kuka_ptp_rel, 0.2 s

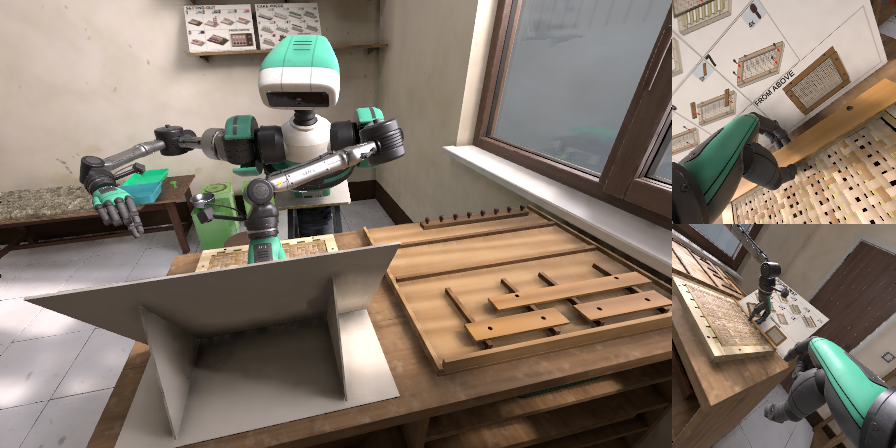R joints 107 122 -88 112 151 -55 -71, 419 -434 113, 36 32 -88, 66 58 48, 50, tips 15 2 124, 15 91 125, 6 44 74, -9 40 66, -21 40 59. L joints 122 -2 -105 65 84 -74 74, 622 -104 37, -19 -1 -98, -98 -8 19, 29, tips 15 -25 124, 24 -69 125, 6 -69 125, -10 -43 56, -22 -42 51. Torso joints 108. Base. Camera 1102 19 476, -87 5 -49, 9 100 -4

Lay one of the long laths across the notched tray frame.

R: PTP_REL {A1 0.01, A2 -0.01, A3 -0.03, A4 -0.05, A5 0.02, A6 -0.02, A7 -0.04}
R: GRIP(50.1)
L: PTP_REL {A1 -0.10, A2 -0.03, A3 -0.05, A4 0.03, A5 -0.09, A6 0.06, A7 0.09}
L: GRIP(13.9)
